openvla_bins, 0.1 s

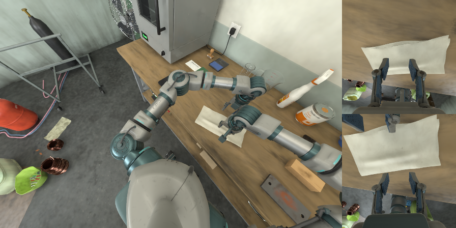R 293 80 617, 9 32 94, 75 60 -27, 48. L 337 -16 669, -6 44 89, 70 66 -28, 48. Base. Camera 1588, 0 -46 -89

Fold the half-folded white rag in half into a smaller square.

126 126 129 125 126 122 127 133 127 128 123 124 119 126 128 128 128
